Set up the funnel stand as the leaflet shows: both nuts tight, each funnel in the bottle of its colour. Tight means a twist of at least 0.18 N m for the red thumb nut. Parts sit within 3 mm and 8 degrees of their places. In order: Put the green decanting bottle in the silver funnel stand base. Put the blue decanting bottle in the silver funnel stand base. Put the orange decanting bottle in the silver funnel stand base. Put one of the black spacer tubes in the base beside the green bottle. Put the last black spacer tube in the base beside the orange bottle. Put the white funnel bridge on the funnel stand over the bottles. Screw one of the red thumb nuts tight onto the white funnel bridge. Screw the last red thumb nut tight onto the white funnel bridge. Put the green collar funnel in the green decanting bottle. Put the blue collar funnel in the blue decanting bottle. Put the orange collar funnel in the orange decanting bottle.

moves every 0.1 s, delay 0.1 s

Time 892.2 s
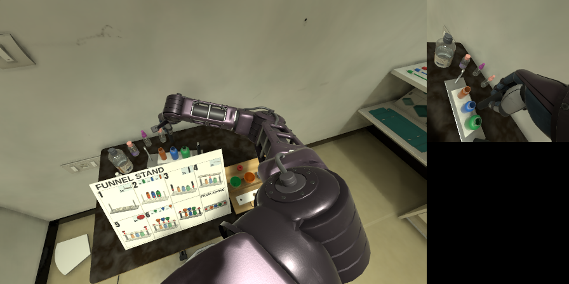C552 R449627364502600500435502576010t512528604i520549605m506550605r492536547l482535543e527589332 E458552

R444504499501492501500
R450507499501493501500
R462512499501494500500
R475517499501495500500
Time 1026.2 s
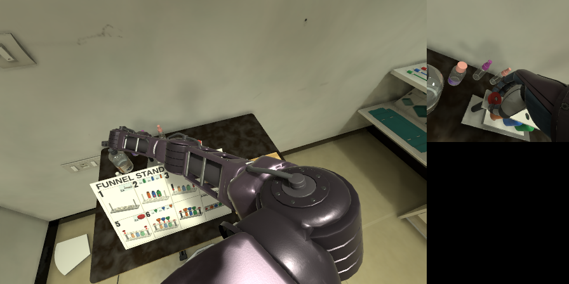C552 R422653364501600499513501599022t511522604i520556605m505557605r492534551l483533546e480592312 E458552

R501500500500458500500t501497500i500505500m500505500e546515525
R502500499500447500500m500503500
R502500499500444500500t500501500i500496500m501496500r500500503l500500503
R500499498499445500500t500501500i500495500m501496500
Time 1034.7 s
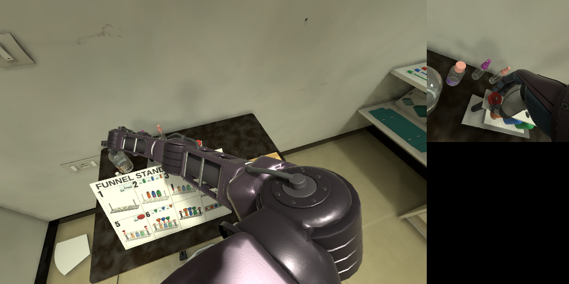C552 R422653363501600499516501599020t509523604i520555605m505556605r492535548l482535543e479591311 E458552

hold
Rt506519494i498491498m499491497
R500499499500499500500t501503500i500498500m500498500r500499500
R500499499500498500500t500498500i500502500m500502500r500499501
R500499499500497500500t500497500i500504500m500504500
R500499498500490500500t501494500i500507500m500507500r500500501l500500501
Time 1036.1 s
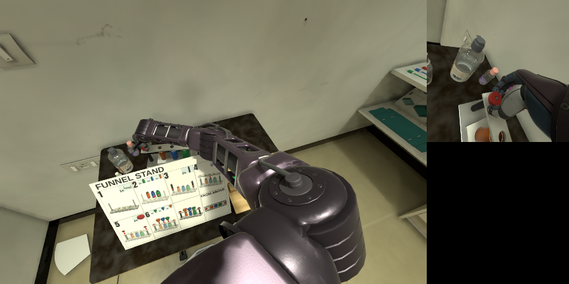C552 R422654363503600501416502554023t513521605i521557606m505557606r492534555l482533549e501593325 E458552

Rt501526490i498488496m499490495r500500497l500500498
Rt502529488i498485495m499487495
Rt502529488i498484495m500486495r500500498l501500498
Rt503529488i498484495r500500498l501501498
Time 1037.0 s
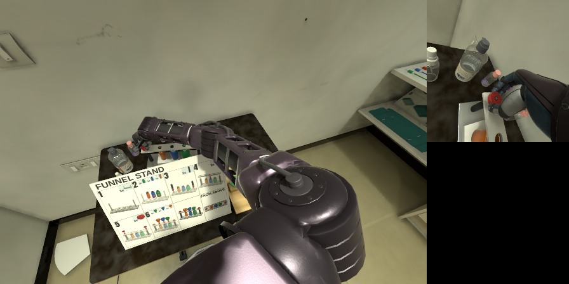C552 R422654363502600501421501561020t511523604i521555605m505555605r492533550l482533545e501594324 E458552

R500498500500525500500
R500498500501525500500t508530487i497487495r499501499l500501499
R500498499501525500500
R500499499500526500500t510529488m499487494
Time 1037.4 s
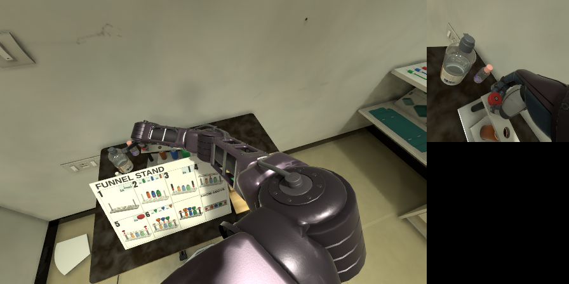C552 R422653363502600500446501584019t507523604i521554605m505555605r492534548l482534543e497595321 E458552

R500499499500526500500
R500498499500525500500t512528489i497488496m499487495r500501499l500501500
R500498499501525499500
R501499500501525499500
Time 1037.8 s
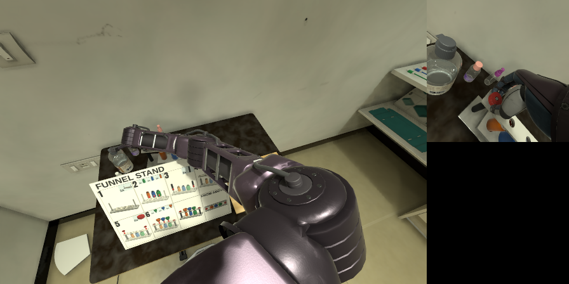C552 R422653363501600499477501597019t508523604i521554605m504556605r491535547l482535543e490595317 E458552

R501499500500521500500
R502498499500515500500t512529488r500501500
R502498499500511500500t513528488
R502499499500509499500
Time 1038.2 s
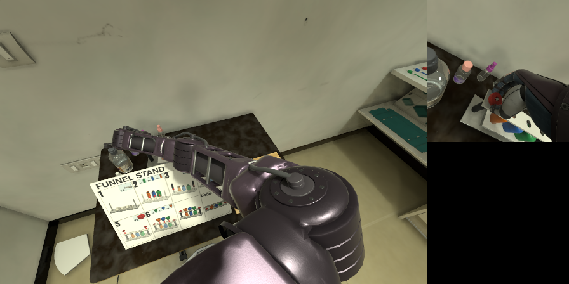C552 R422653363501600499503501600019t508523604i521553605m504556605r492536547l482535543e483593313 E458552

R502499499500509499500
R501499499500500500500t514527489
hold
hold
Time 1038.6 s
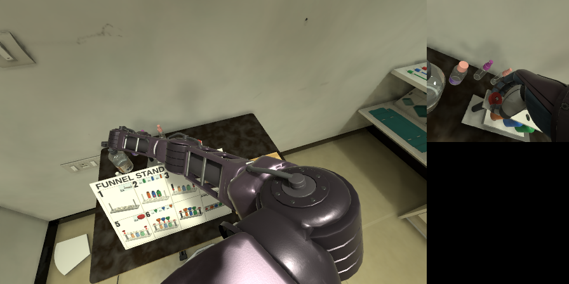C552 R422653364501600499509501600019t509523604i521553605m504556605r492536547l482535543e481592312 E458552

R501499499
hold
Rt512526490m500488495
Rt506513497i498495499m500494498
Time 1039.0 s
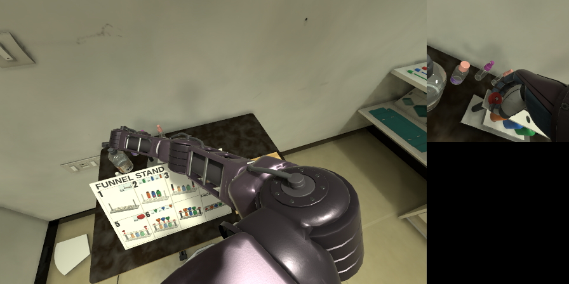C552 R422653363501600499506501600019t511523604i521554605m504556605r492536547l482535543e482593313 E458552

Rt499500500i500501500m500501500
Rt500498500i500502500m500502500
Rt501496500i500504500m500504500
R500499498t502489500i500511500m500511500r500500501l500499502
Rt502489500i500513500m500508500r500497503l500499503
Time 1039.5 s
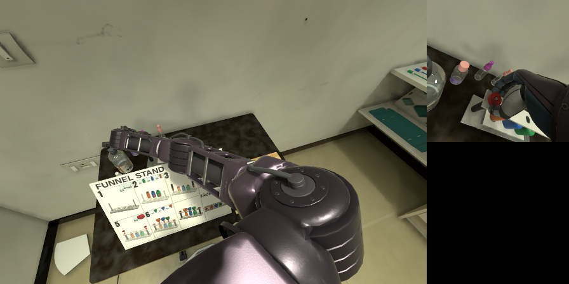C552 R422653364501600499507501600027t510519604i521558605m504560605r492536547l482535543e482593313 E458552

Rt502494500i499507500m501505500r500498505l500498504
Rr500499503l500500503
Rt501501500r500500502l500500501
Rr500500502l500500501
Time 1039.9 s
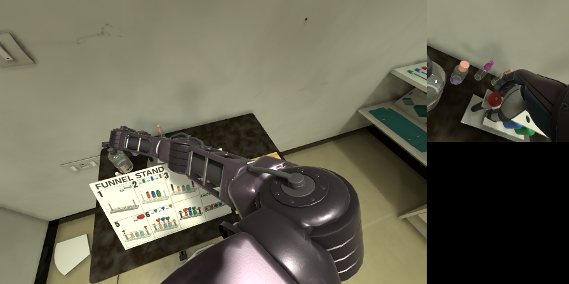C552 R422653363501600499507501600042t512512604i520567605m505567606r492534553l481534548e482592312 E458552

R500499499l500500501
R500498499t500499500i500501500m500501500r500500502
R500492499t500493500i500507500m500507500r500500502l501500501
R500484498l501499502
R503478506500498500500
R506474518500495500500
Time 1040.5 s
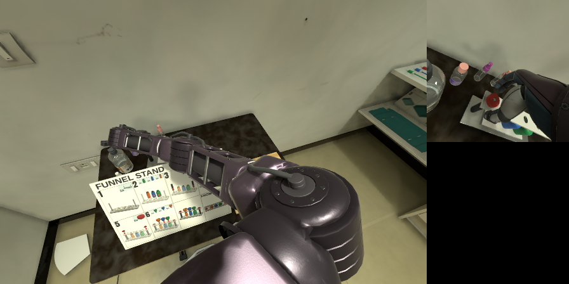C552 R422650363501600499507501600053t512507604i520572605m505572606r492534555l482534549e483592314 E458552

R518474527501492500500
R532477529501489501500
R546483528502488501500
R553487526502489502500e563503524
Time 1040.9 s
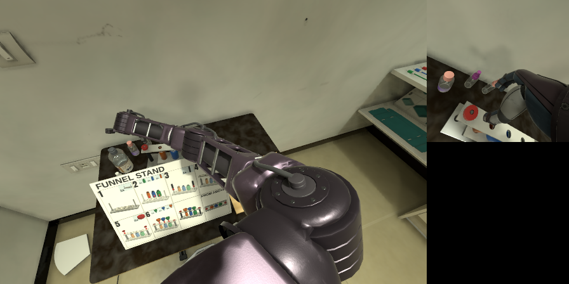C552 R429641373501600500497500600056t512505604i520574605m505573605r492534555l482533550e493591322 E458552

R555492523502489502500
R555494520502489502500
R556495518502489502500
R556495515501490502500
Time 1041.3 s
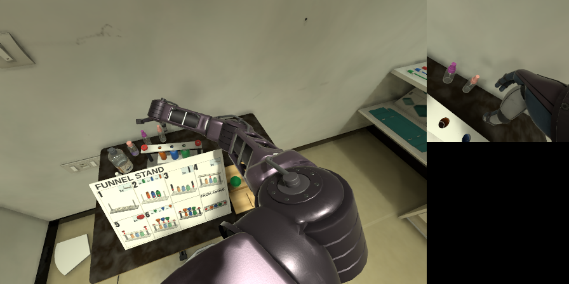C552 R450637383498600503481497598056t512505604i520574605m505573605r492534555l482533550e518593329 E458552

R558495509501491501500
R558496501501491501500
R558498492501491501500e564479494
R557499483500492501500e563473491
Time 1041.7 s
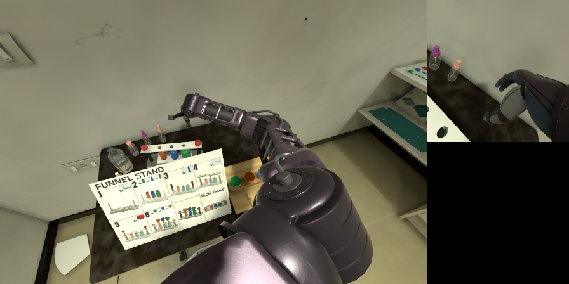C552 R475635387495600505467494594056t512505604i520574605m505573605r492534555l482533550e549587329 E458552

R553500473500493500500e559468488
R549500466499494499500
R544502459499494499500
R540504454498494498500
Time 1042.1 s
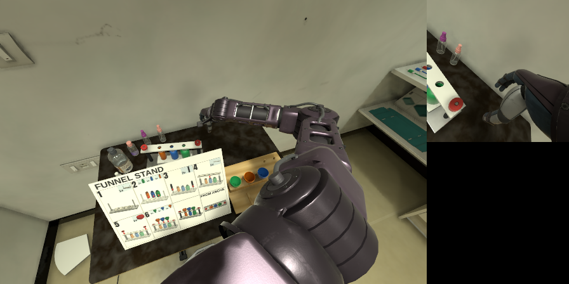C552 R493635378495600505459494591056t512505604i520574605m505573605r492534555l482533550e565577325 E458552

R535505451498495498500
R531506450498496498500
R529511448498496498500
R529516448498496497500
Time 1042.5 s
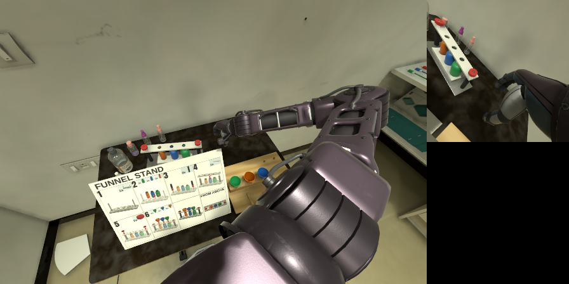C552 R508637360497600503452496588056t512505604i520574605m505573605r492534555l482533550e578559321 E458552

R527522449498496497500
R523527452498497497500
R517532458498497498500
R511534466
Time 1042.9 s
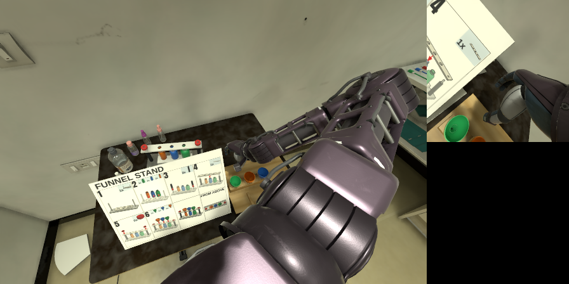C552 R520646338501600501447500585056t512505604i520574605m505573605r492534555l482533550e580554320 E458552

R505533476500498499500
R501529485
R499520492
R499510496
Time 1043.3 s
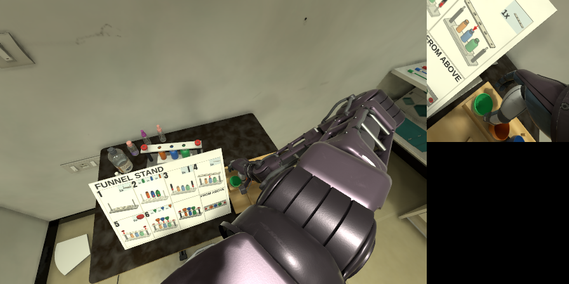C552 R522659329502600501445500583056t512505604i520574605m505573605r492534555l482533550e580565317 E458552

hold
hold
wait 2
R498499501
hold
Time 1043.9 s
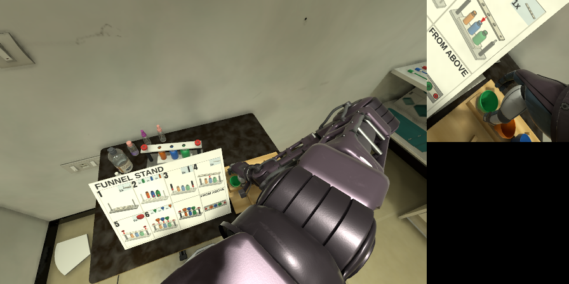C552 R522660329502600501445500583056t512505604i520574605m505573605r492534555l482533550e580566317 E458552

R498500501
hold
hold
R499501499
R499507499
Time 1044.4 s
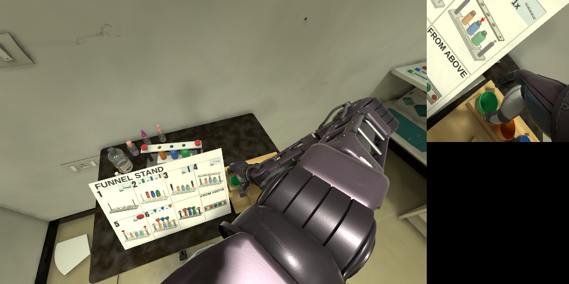C552 R522660329502600501445500583056t512505604i520574605m505573605r492534555l482533550e580566317 E458552

R499515498499500500500t500507500i500494500m500494500
R499517498t500513500i500488500m500488500
R499513499t500513500i500488500m500488500
R499507500t500503500i500499500m500499499
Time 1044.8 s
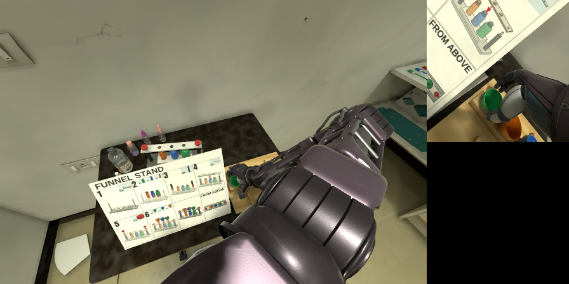C552 R522665329502600500445501583044t512511604i520568605m505568606r492534555l482533550e580570316 E458552

Rt501508499i499500500m500498499r500500499l500500499
Rt501513498i499498499m500496498r500500497l500500498
Ri499495499m500494499l501500498
Rt500514498i499493499m500492498l501500498
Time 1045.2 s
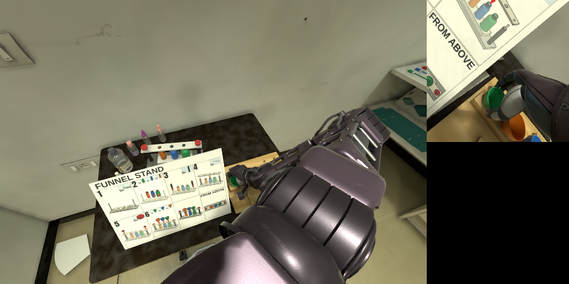C552 R522667329502600500445501583040t513514604i520566605m505566605r492534553l482533549e580572316 E458552

Rr500500498l501500498
Rr500500498l500500498
Rr500500498l500500498
hold
Rr500500498l500500498
hold
R499495500
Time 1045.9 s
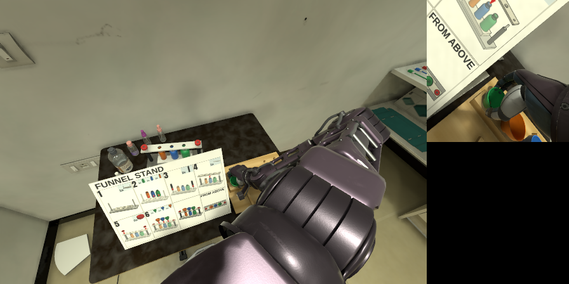C552 R522667329502600500445501583039t513514604i520565605m505566605r492533550l482533545e580572316 E458552

R499485499r500501499l500501499
R499474502
R499465506
R498460515
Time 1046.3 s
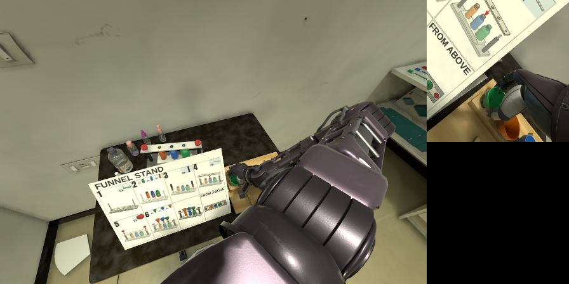C552 R522661329502600500445501583039t512514604i520565605m505566605r492534548l482534544e580567317 E458552

R494457526r500501499l500501499
R489460537501501500500
R484468544
R476474546500502501500
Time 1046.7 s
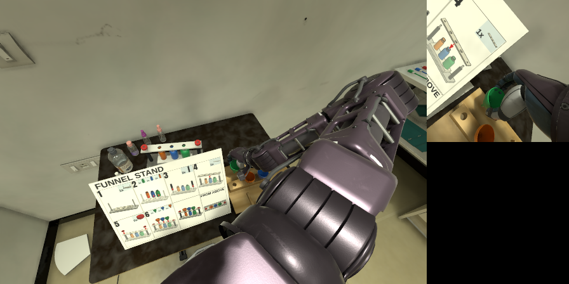C552 R520645338502600500445501584039t512514604i520565605m505566605r492535547l482535543e579552320 E458552

R466478543r499501499
R456480535501501501500
R450483527
R445485520e474555509
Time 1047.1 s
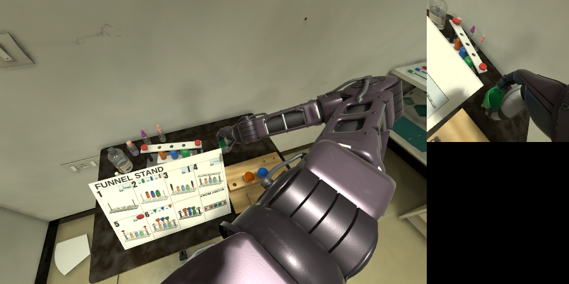C552 R508636355501600501447500585039t512514604i520565605m505566605r491536547l482535543e578558321 E458552

R442487515500499499500
R441489513500498499500
R441493512500498500500
R445500511500498500500
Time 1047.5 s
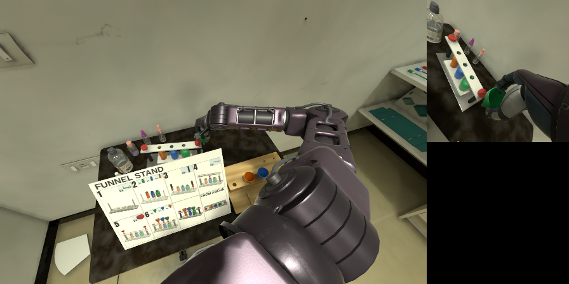C552 R486631362502600500446501584039t512514604i520565605m505566605r491536547l482535543e564579325 E458552

R452510511
R465518510
R480523507
R492519504
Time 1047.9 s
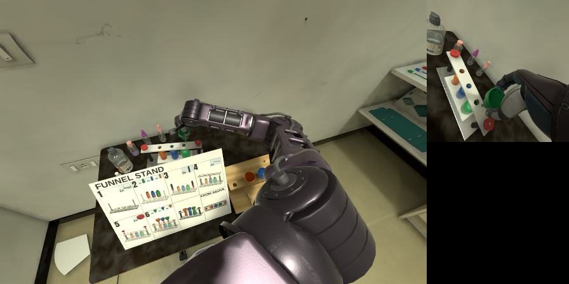C552 R466635367502600499444502583039t512514604i520565605m505566605r491536547l482535543e543592328 E458552

hold
R500503499
hold
hold
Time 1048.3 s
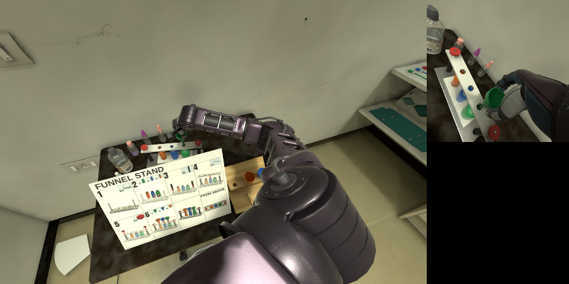C552 R464639368502600500444501583039t512514604i520565605m505566605r491536547l482535543e542593327 E458552

hold
hold
R501499499
R501499498
hold
